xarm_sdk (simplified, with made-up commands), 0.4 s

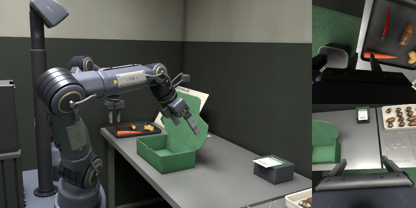R 410 -272 279, 59 2 -81, 3 -100 0, 110. L 417 523 97, 0 0 -100, 99 13 0, 37. Base. Camera -122 -1105 559, 44 88 -20, 90 -44 2
right.set_servo_cartesian([409.7, -272.3, 279.4, 179.9, -36.0, 1.8])
right.set_gripper_position(850)
left.set_servo_cartesian([416.7, 522.7, 97.2, 179.9, 0.1, 97.7])
left.set_gripper_position(282)
base.move(0.0, 0.0, 0.0)

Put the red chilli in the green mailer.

right.set_servo_cartesian([408.8, -273.5, 279.4, 179.9, -36.0, 1.8])
left.set_servo_cartesian([416.1, 521.5, 98.3, 179.8, 0.0, 97.7])
base.move(33.8, 35.9, 0.6)
